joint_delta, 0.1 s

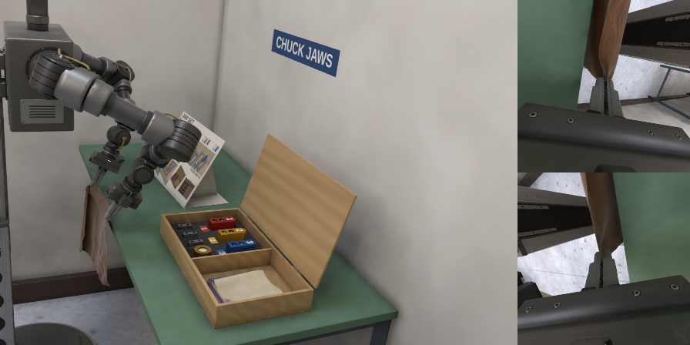R joints 68 23 -118 110 -53 -1 -96, 250 -119 46, -47 21 -86, 87 1 -48, 2. L joints 68 31 -120 113 -51 -2 -101, 245 171 41, -47 -21 -86, -88 0 48, 3. Torso joints 924. Base. Camera -55 -1774 880, 43 83 -35, 90 -42 12

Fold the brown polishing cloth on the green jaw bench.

R495496497482505489486498 L493496498481505493487503 B500500500
